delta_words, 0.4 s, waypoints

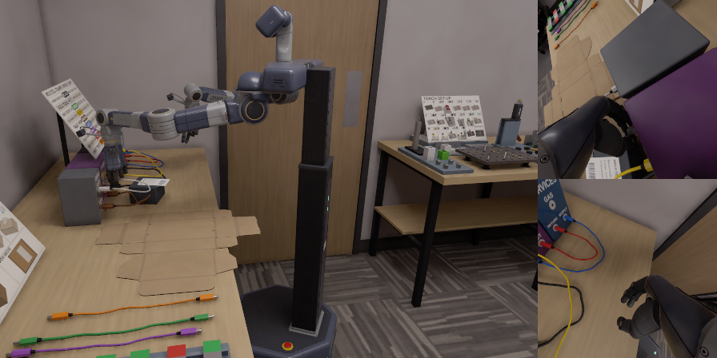R -389 488 1825, -19 92 -34, -4 34 94, 24, tips 14 27 125, 24 66 125, 7 66 125, -10 40 66, -21 39 60. L -584 546 1439, -10 91 41, -31 -42 85, 9, tips 15 -33 124, 23 -59 125, 6 -56 125, -10 -40 64, -21 -39 58. Base. Camera 667, 1 35 94, 100 -2 0

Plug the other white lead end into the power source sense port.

R right 0 open 1t500500500i501500500m500500500r500500500l500500500 L left 2 up 1 close 9t503477491i498511496m499510495r500500496l501500497 B500500500
